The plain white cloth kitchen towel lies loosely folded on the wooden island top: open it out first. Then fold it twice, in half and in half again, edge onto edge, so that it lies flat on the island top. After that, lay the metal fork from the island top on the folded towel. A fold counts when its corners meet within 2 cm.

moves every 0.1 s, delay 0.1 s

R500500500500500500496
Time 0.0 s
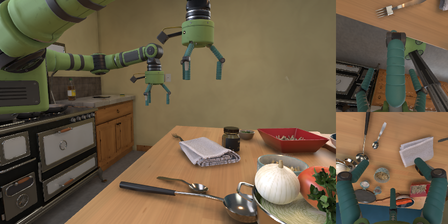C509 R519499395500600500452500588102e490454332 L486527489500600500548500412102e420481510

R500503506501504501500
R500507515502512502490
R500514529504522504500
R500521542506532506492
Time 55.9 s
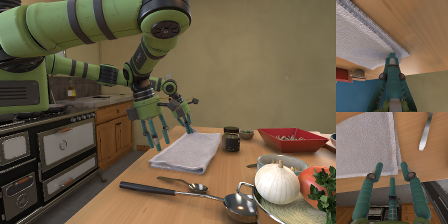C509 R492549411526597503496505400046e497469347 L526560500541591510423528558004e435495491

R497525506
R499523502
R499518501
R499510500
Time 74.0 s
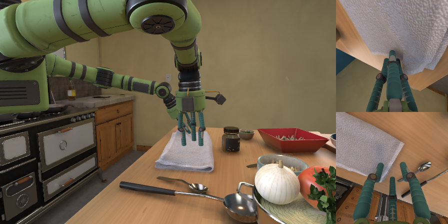C509 R518543402507600503572497431043e495468335 L525559504553584511418555483016e426498501

L479481497496494504517
L481470490493490506500
L483464486492489508509
L486466485492489508500
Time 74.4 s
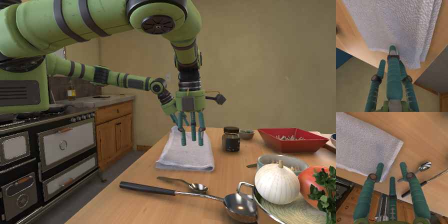C509 R518543402507600503572497431043e495468335 L518554504549586511417551476037e421494507

L490473488494492506500
L494485492496495504500
L498493497
hold
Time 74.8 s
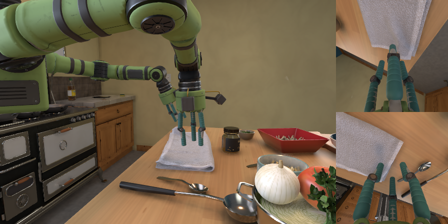C509 R518543402507600503572497431043e495468335 L514544500542590509417542464043e421489508

hold
hold
hold
hold
R503500501499498500500 L496499489497493500500
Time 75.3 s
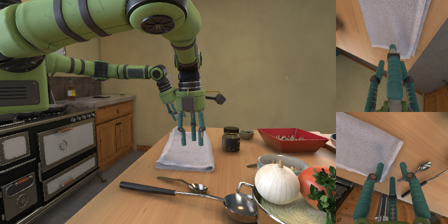C509 R518543402507600503572497431043e495468335 L514544500541591509417541463043e422489507

R507501501499495500500 L492498477493485500500e500495501
R512501502499490501500 L486496460489474501500e503497498
R515502502498487501500 L482494449486466501503e507497495
R517502503498486501500 L480493440484461502500
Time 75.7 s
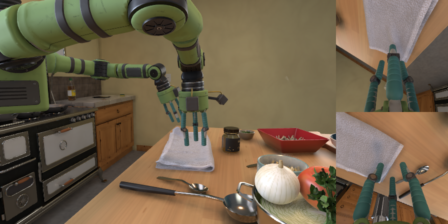C509 R520543402506600502577496437043e495468336 L511543491539592509426537443043e422488508

R517502503498485501500 L479494439483458502503
R518502503498485501500 L479493439482458502500
R517502503498485501500 L479494438482458501500
R516504503498486501500 L481496438483458501500
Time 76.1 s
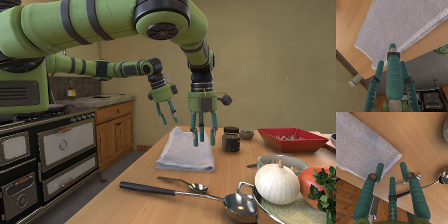C509 R527544403505600500588496452043e496469340 L503540469533594507464520409047e425489504

R514505503498487501500 L483500438484457501500
R511506503499489501500 L488507438487457501500
R509506502500491501500 L492512439490456500500
R506508502500492501500 L495516439491456500500e526515452
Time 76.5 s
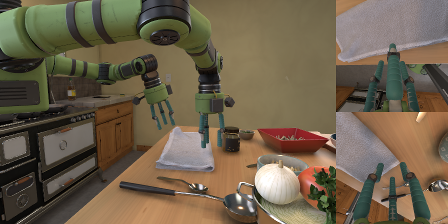C509 R531545404503600499594497466042e497471345 L498541447529595506514502401047e432493496

R506508501500492501500 L496517439492455499500e523516448
R505509502500492501500 L496517440492455499500e520515445
R505509502501492502500 L496518440492456499500
R504511502501493502500 L496519444492458499500
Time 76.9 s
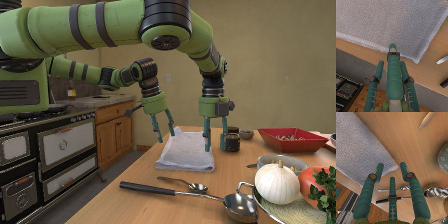C509 R533548405502600499597498475042e498473347 L496547426525596512563493423047e440499478

R504512501501494501500 L496522450493462499500
R502519501500496501500 L497526466495474499500
R502524501 L498528482
R501525501 L500526494499496500500
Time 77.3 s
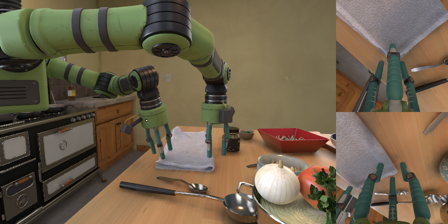C509 R534554405500600500598500482042e498476349 L495555410520597514589488455047e443505459

R501520501 L500521499
R500512501 L500512500
hold
hold
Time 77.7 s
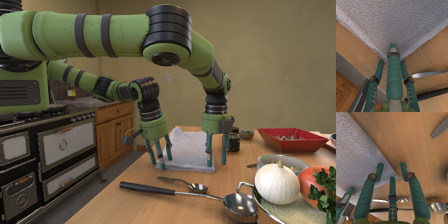C509 R535560406499600500598501482043e499480350 L495561409520597514589488457047e442509457

L500501500
hold
hold
R500501499 L500502500
R500502499
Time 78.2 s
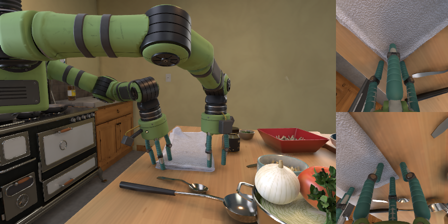C509 R535560406500600500598500482043e499480351 L495561409520597514589488456047e442509457

R500504500
R500504500500500500486 L501502501500500500490
L501503501500500500490
R499502500500500500478 L502503502500500500490
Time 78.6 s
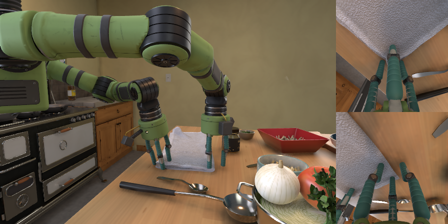C509 R534561405500600500598500482034e499480351 L495562409520597513589488456037e442509457

R499502500 L503502503501500500490
R499502500500500500489 L503502503501500500490
R499502501 L503502503501500500490
R499502501500500500495 L503503503500500500490
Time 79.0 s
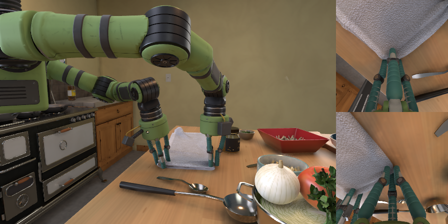C509 R534561406500600500598500482011e499480350 L496562409520597514589487456024e442509457

R498502501500500500495 L503502503500500501491
R498502500500500500495 L503502503500500501491
R499502500500500500495 L502502502500500501495
L501502501500500500495
